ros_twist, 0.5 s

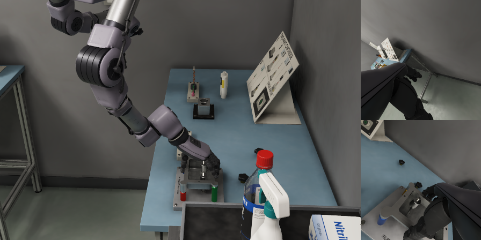R 90 -332 74, 2 4 -100, 59 -80 -2, 88, tips 22 3 126, 27 111 122, 5 100 125, -16 103 120, -40 102 103. L 473 367 156, -9 -3 -100, -1 -100 3, 96, tips 15 12 123, 26 -105 124, 5 -106 125, -16 -106 122, -40 -102 103. Base. Camera -900 -978 898, 71 51 -48, 58 -81 0

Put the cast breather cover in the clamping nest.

right_twist: {linear: {x: 0.005, y: -0.008, z: 0.018}, angular: {x: 0.00, y: 0.00, z: 0.00}}
right_gripper: {position: 0.089}
right_thumb: {thumb_x: 0.003, thumb_y: -0.065, thumb_z: 0.003}
right_index: {index_x: 0.001, index_y: 0.016, index_z: -0.005}
right_middle: {middle_x: 0.000, middle_y: 0.033, middle_z: 0.000}
right_ring: {ring_x: -0.002, ring_y: 0.019, ring_z: -0.003}
right_little: {little_x: 0.000, little_y: 0.000, little_z: 0.000}
left_twist: {linear: {x: 0.000, y: 0.000, z: 0.000}, angular: {x: 0.00, y: 0.00, z: 0.00}}
left_gripper: {position: 0.096}
left_thumb: {thumb_x: 0.000, thumb_y: 0.000, thumb_z: 0.000}
left_index: {index_x: 0.000, index_y: 0.000, index_z: 0.000}
left_middle: {middle_x: 0.000, middle_y: 0.000, middle_z: 0.000}
left_ring: {ring_x: 0.000, ring_y: 0.000, ring_z: 0.000}
left_little: {little_x: 0.000, little_y: 0.000, little_z: 0.000}
cmd_vel: {linear: {x: 0.000, y: 0.000}, angular: {z: 0.000}}
